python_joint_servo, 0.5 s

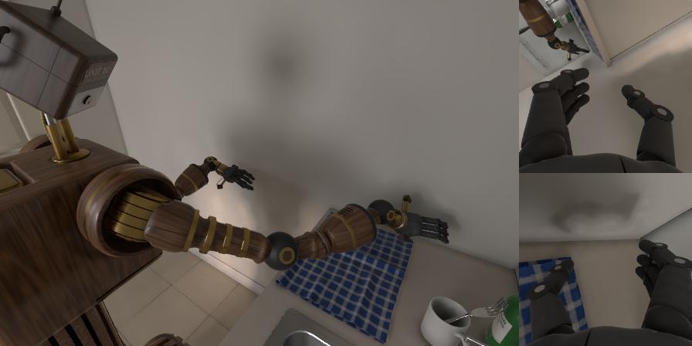R joints 48 42 44 11 -43 67, 726 -791 989, 63 -57 -53, -24 -79 57, 97, tips 0 -59 145, 23 56 146, 0 56 147, -23 56 147. L joints 36 -11 71 -118 85 79, 665 -76 982, 13 -95 -27, 48 30 -82, 49, tips 0 34 145, 23 -33 147, 0 -32 147, -23 -33 147. Torso joints 729. Camera -137 -731 1569, 72 53 -45, 59 -81 -2
right.servo_j([0.839, 0.736, 0.762, 0.187, -0.742, 1.166])
right.gripper.move(0.097)
right.move_thumb(0.000, -0.059, 0.145)
right.move_index(0.023, 0.056, 0.146)
right.move_middle(0.000, 0.056, 0.147)
right.move_ring(-0.023, 0.056, 0.147)
left.servo_j([0.624, -0.184, 1.247, -2.051, 1.479, 1.376])
left.gripper.move(0.049)
left.move_thumb(0.000, 0.034, 0.145)
left.move_index(0.023, -0.033, 0.147)
left.move_middle(0.000, -0.032, 0.147)
left.move_ring(-0.023, -0.033, 0.147)
torso.move(0.729)

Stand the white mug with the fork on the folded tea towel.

right.servo_j([0.799, 0.755, 0.832, 0.207, -0.781, 1.184])
right.move_thumb(0.000, -0.058, 0.145)
right.move_middle(0.000, 0.056, 0.146)
right.move_ring(-0.023, 0.056, 0.146)
left.servo_j([0.623, -0.185, 1.249, -2.052, 1.479, 1.377])
left.move_middle(0.000, -0.033, 0.147)
